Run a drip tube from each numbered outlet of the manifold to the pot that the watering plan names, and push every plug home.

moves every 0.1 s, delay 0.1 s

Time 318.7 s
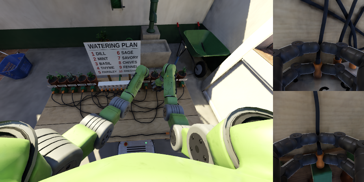C558 R540680367479598495402479497001t519490629i518508629m482514630r482489630e547628293 L486680363470595493405469495003t518511630i518492630m482487629r482512629e472618298

Rt500493502i500510502m500506501r500491501 L499500498m500494502r500508502
Rt500498501i500504501m500503501r500497501 Lt500502500i500496501m500497501r500503501
Rm500501500 Lm500500501
R500496498i500499500m500499500 L501494499i500501500m500501500
R502489498r500501500 L504485498
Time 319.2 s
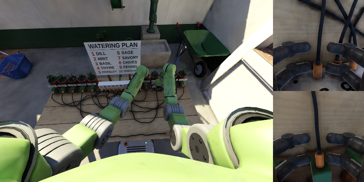C558 R541679367479598495402479497021t519482631i518519630m482519631r482481631e548628293 L487681363470595493405469495021t518518630i518481631m482481631r482519631e472618298

R503484496500501499500 L504479493502498499500r500499500
R502482493502503498500 L500479484506495498500
R501485485503506497500 L493484474508492496500
R500488477504508496500 L488489465509491495500
R499492470505509496500 L481494460508489495500
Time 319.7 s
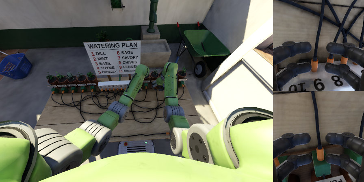C558 R542672363482598499402482502020t519482631i518518630m482518631r482482631e547629286 L486672356474597499404474485020t518518630i518482630m482482631r482518631e467626286

R497495469505509496500 L475498460506486496500
R497497470503509496500 L469500464503485497500
R497499473500510497500 L464502468502486498500
R497501475499510498500 L462503471502487498500
R498502476499511497500 L460504473502487498500
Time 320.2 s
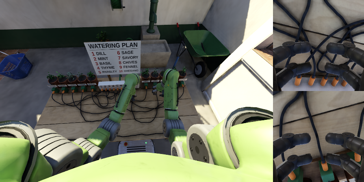C558 R542670349489599508402488518020t519482631i518518630m482518631r482482631e545635271 L473671339481598504409484462020t518518630i518482630m482482631r482518631e455634267

R498502476499511497500 L460503474502487498500
R498502477499511498500 L460503474502488498500
R499503477499511498500 L460502474502488498500
R499504477498511497500 L459502474501488499500
R498504478498511497500 L459502474501489499500
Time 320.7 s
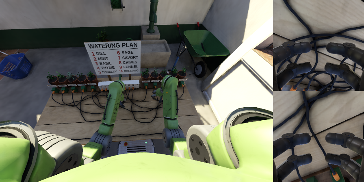C558 R541672338494599509407491535020t519482631i518518630m482518631r482482631e544637261 L455672327485599504418490444020t518518630i518482630m482482631r482518631e448638254

R498504478499511498500 L460503475502489498500
R498504477499511498500 L461503475502488498500
R498504476499510497500 L461502474502488499500
R498504476499511497500 L461502473502488499500
R498504477499511498500 L463503472501487499500
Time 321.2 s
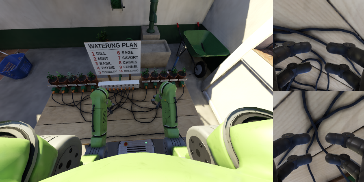C558 R540674326501600507416497554020t519482631i518518630m482518631r482482631e545638248 L433673313488599505432496427020t518518630i518482630m482482631r482518631e447641238

R498504477499511498500 L464504471500487499500
R498504477499511498500 L463503471500487499500
R498504477499511499500 L463503471500487499500
R497504476499511501500 L464504471500487498500
R497505475499511501500 L465505470499487498500
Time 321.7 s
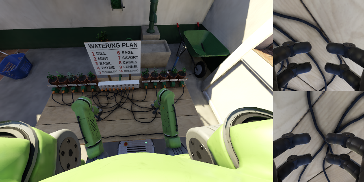C558 R540676315505600506427500569020t519482631i518518630m482518631r482482631e546639240 L416675300490599505448499415020t518518630i518482630m482482631r482518631e451641232

R498505476499511501500 L465505470499487499500
R498506476499511501500 L465505470499487499500
R498506476499511502500 L465506470499486499500
R498506477499511502500 L464506470499486499500
R498507477498511501500 L463506470499487499500
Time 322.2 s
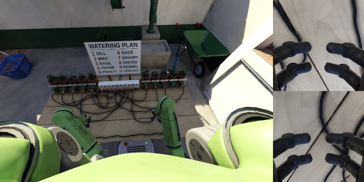C558 R538679302503600503444499583020t519482631i518518630m482518631r482482631e548638226 L396678284494600503472501404020t518518630i518482630m482482631r482518631e456641236

R498508476498511501500 L463506470499487499500
R498507475499511501500 L464507471499487499500
R498507476499511502500 L467509473499487498500
R499506480499510501500 L471510476499488498500
R500505484500508501500 L476509480499490498500
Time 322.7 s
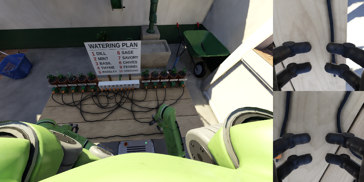C558 R537683290502600501461500592020t519482631i518518630m482518631r482482631e552636215 L379682269498600501494501400020t518518630i518482630m482482631r482518631e448642243

R500504487500506501500 L482507484499492499500
R500503491 L488504490499495500500
hold
R501500499500500500500 L499500499500499500500
hold
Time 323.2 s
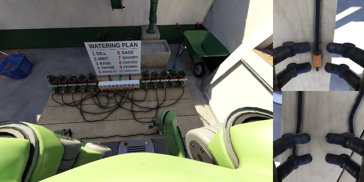C558 R537684285501600500468500595020t519482631i518518630m482518631r482482631e553634211 L372685263500600500504500400020t518518630i518482630m482482631r482518631e444642245

hold
hold
hold
R501501501 L501500501
hold
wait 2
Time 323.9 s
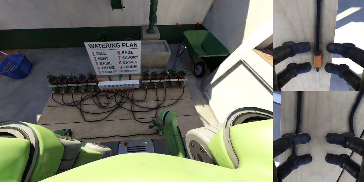C558 R537684286501600500468500595020t519482631i518518630m482518631r482482631e553634211 L372685263500600501505501400020t518518630i518482630m482482631r482518631e444642244

L500499499 B500500499
L500499497 B500500497
L499500494500499500500 B500500494
L498500491500498501500 B500500490
L497500488500497501500 B500500487
L497499486500496500500 B500500484
L496500484500496500500 B500500482
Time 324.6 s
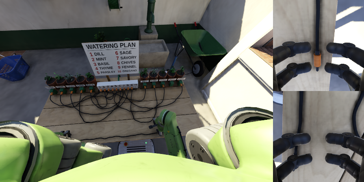C558 R537684286501600500468500595020t519482631i518518630m482518631r482482631e553634211 L371685259499600501508501400020t518518630i518482630m482482631r482518631e445642245

L496500482499496500500 B500500480
L496500481499496500500 B500500478
L496499480500495500500 B500500477
L497499479500495500500 B500500476
L497499479500495500500 B500500476
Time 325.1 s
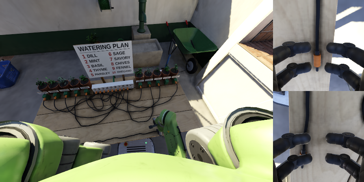C558 R537684286501600500468500595020t519482631i518518630m482518631r482482631e553634211 L369685250499600501516501401020t518518630i518482630m482482631r482518631e444642245

L498500480499496500500 B500500477
L498500481499496500500 B500500478
L498500482499496500500 B500500480
L499499484500496500500 B500500481
L499499486500497500500 B500500484
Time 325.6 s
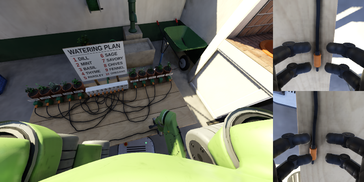C558 R537684286501600500468500595020t519482631i518518630m482518631r482482631e553634211 L368685240499600500523501403020t518518630i518482630m482482631r482518631e442642244

L500500488500497500500 B500500486
L500500491 B500500490
L500500494 B500500493
hold
hold
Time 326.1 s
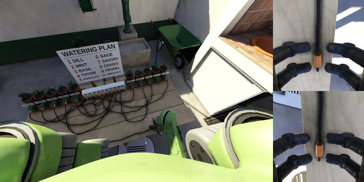C558 R537684286501600500468500595020t519482631i518518630m482518631r482482631e553634211 L367685235499600501527501404020t518518630i518482630m482482631r482518631e441642244

hold
R500502500 L500501500
R499504501 L500503500500499500500
R499506501500501501500 L500505501500499499500
R499507501500502501500 L500506501500499499500
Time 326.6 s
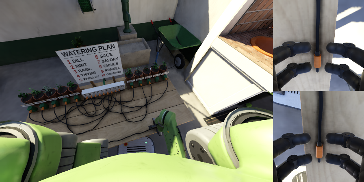C558 R537685286501600500468500595020t519482631i518518630m482518631r482482631e553635212 L367686235500600501527501404020t518518630i518482630m482482631r482518631e441642244

R500508501 L500507501
R500508501 L501507501500499500500
R500507501 L501507500
R500507500 L501507500
R501506499 L501505500
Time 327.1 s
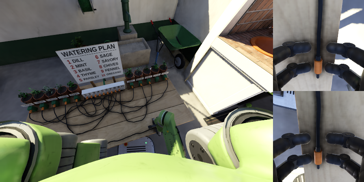C558 R536690286500600500470500595020t519482631i518518630m482518631r482482631e553635212 L367690235501600501528500404020t518518630i518482630m482482631r482518631e442643244

R501504499 L500503500
hold
R500501500
hold
L501500500
Rt500503500i500498500m500497500r500503500 Lt500498500i500503500m500503500r500497500
Rt500505500i500495500m500495500r500505500 Lt500495500i500505500m500505500r500495500
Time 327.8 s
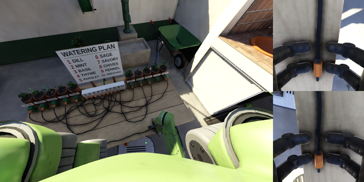C558 R537691286500600500470500595020t519482631i518518630m482518631r482482631e553635211 L367691235501600501528500404020t518518630i518482630m482482631r482518631e442643244

Rm500495500r500505500 Lm500505500r500495500
Rt500504500i500495500m500495500r500505500 Lt500496500i500505500m500505500r500495500
Rt500503500i500495500m500495500r500505500 Lt500497500i500505500m500505500r500495500
Rt500503500i500495501m500500499r500501500 Lt500497500i500505500m500500499r500500499
Rt500504499i500495500m500500499r500500499 Lt500497500i500505500m500500499r500500499
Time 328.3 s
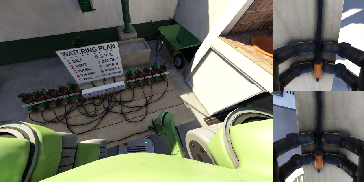C558 R537691286500600500470500595007t519488631i518511630m482513631r482487631e553635211 L367691235501600501528500404007t518512630i518489631m482487632r482513631e442643244

Rt500504500i500495500 Lt500497500i500505500
Rt500504500i500495500 Lt500496500i500505500
Rt500504500i500494500 Lt500496500i500505500
Rt500505499i500494499 Lt500495500i500506499
Rt500504496i500493495m500495497r500506497 Lt500497497i500507495m500506497r500495497
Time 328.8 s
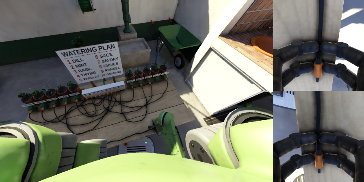C558 R537691286500600500470500595000t519491632i518507633m482513631r482486631e553635211 L367691235501600501528500404001t518509632i518493632m482486631r482514631e442643244

Rt500512491i500481486m500483490r500518490 Lt500488491i500519486m500518489r500482490
Rt499519484i500472475m500473481r500527481 Lt500481484i500528475m500527480r500473480
Rt499521482i500469472m500472478r500529478 Lt500479483i500530473m500529478r500471478
hold
Rt500521482
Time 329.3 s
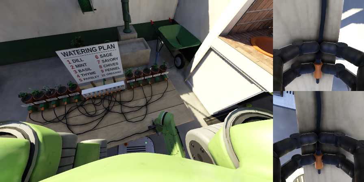C558 R537691286500600500470500595000t518492631i518507631m482511629r482488630e553635211 L367691235501600501528500404000t518509631i518493631m482488629r482511629e442643244

hold
hold
R501497502500500499500m500472478e500509503 L501497502499500501500e500507500
R502494503500499498500 L501493503499501502500
R502491506501498497500 L503489506499502504500
R502487507501497495500 L504485508499503505500
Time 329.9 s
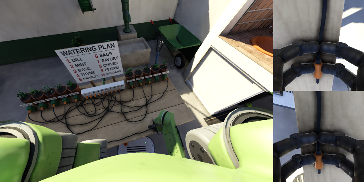C558 R537687287502600501469500595000t518492632i518507632m482511630r482488630e554635213 L367687236499600500528500404000t518509631i518494631m482488629r482511629e443643244

R504486509501497494500 L506484511499504505500
R506484510502496495500 L506482512499505506500
R506484511502495496500 L507482513499505505500
R506485511501495496500 L508484513499505504500
R509488513501494497500 L509487515500506503500
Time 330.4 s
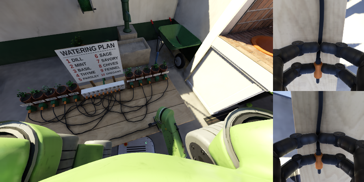C558 R539680291509599504463500593000t518492632i518507632m482511630r482488630e554636217 L370680241490599498521500402000t518509631i518493631m482488629r482511629e449642244

R512490516501494499500 L510489517500507502500
R515490520501493499500 L514490520500508501500
R518489523501491499500 L518490524501508501500
R520489527501490499500 L522490528501509502500
R522490530501490499500 L524490531501510502500
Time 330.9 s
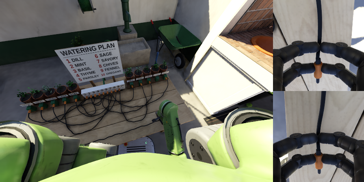C558 R545675300512599507452500588000t519492632i518507632m482511630r482488630e548637224 L376674251485599499509500400000t518509631i518493631m482489629r482511629e456641243

R522491532501489498500 L526491533500511501500
R522491533501489499500 L528492535500511501500
R521491532501489499500 L530494535501511501500
R519492532501488499500 L531495535501511501500
R515495530501488499500 L531496535501511501500
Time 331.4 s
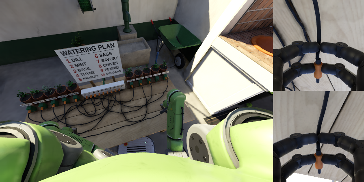C558 R557670318511599510434500576000t519492631i518507632m482511630r482488630e544638243 L391669269482598502488500401000t518509631i518493631m482489629r482511629e463639233

R511497529500488499500 L531498535500511501500
R508498527500489499500 L532499534500511500500
R506499526500489499500 L532500533500511500500
R506500526500489500500 L534501534500511500500
R506500526499489500500 L535501535499512500500
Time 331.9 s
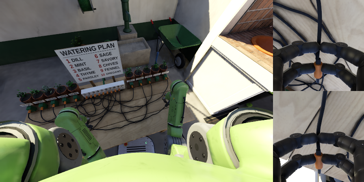C558 R562669331510599511422501562000t519492631i518507631m482511630r482488630e545637255 L405668285480598504471499404000t518509631i518493631m482489629r482511629e459639226

R505499526499488501500 L537501537498512500500
R504499527499488501500 L538501538498512500500e479496516
R503498527499488501500 L538501538498512500500
R502498526498488501500 L537500537498511499500
R500500524498488502500 L535500535498511499500
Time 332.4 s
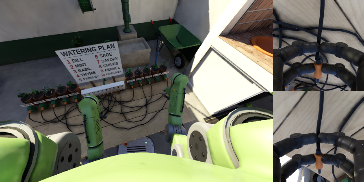C558 R564670347506599510409501542000t519492631i518507631m482511630r482488630e548635272 L426670306479598504450493413000t518509631i518493631m482489629r482511629e447640235

R499499523499488502500 L534500534498512500500
R497499521499488501500 L533500532498512500500
R496499520499488501500 L531500530497512499500
R495499520498488501500 L529500529497512500500
R494501519498488500500 L529501529496512500500
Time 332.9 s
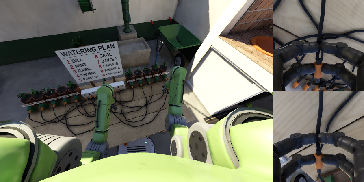C558 R563670358502600507402500522000t519492631i518507631m482511630r482488630e550631283 L442670323480598503434489426000t518509631i518493631m482489629r482511629e447638252

R493503518499488500500 L529501528495512501500
R491505517499488500500 L529502527494512501500
R491507516498488500500 L527504525494512501500
R491508516498488500500 L525505525494511501500
R491508515498488501500 L524506524493511501500
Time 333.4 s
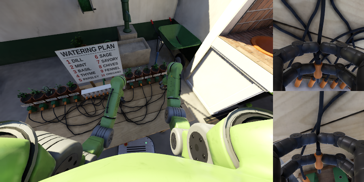C558 R559673367501600503400501502000t519492632i518506631m482511630r482488630e549628291 L455672336477597498422481441000t518509631i518493631m482489629r482511629e451634265

R492508513498489500500 L521505522493511500500
R494507512498490500500 L516504519494510500500
R494506511498492500500 L512504517495509500500
R495505510499493500500 L508506515496508500500
R495505509499494499500 L505507514496507500500
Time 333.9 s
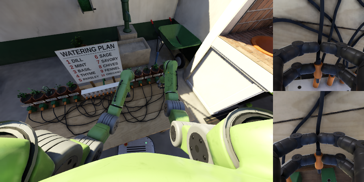C558 R556677374500600498401500484000t519492632i518506631m482511630r482488630e549624299 L465675347474596490413473459000t518509631i518494631m482489629r482511629e458629280

R495504509498494499500 L503508513496507500500
R495504507498495499500 L502507512496506500500
R496503505499496500500 L501506509497505500500
R497502503499498500500 L500504506498503500500
R498499501 L500502502
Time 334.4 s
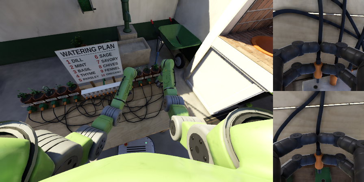C558 R553680379501600495404500474000t519492632i518506631m482511630r482488630e548620305 L467680354472595485409469472000t518509631i518494631m482489629r482511629e461626290

hold
hold
hold
hold
hold
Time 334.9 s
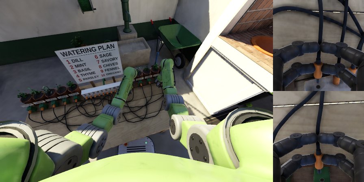C558 R553681379501600494404500474000t519492632i518506631m482511630r482488630e547620306 L467680354472595485409469473000t518509631i518494631m482489629r482511629e461626290

L499499498
R499498498
hold
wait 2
R499499500 L499499500
R498499502500499500500 L499499501501501500500
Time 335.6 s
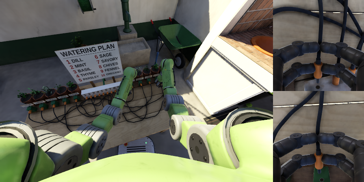C558 R553680379501600494404500474000t519492632i518506631m482511630r482488630e547620305 L467680354472595485409469472000t518509631i518494631m482489629r482511629e461626290

R497498503 L498499501
R496497502 L499500501501500500500
R497497502501500500500 L498499501501500500500
R497498501
R498498501 L499499500501500500500
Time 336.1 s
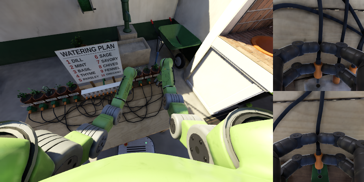C558 R552680381501600495404500473000t519492632i518506631m482511630r482488630e547619307 L467680355472595487409469473000t518509631i518494631m482489629r482511629e461626290

hold
hold
L499499498
hold
hold
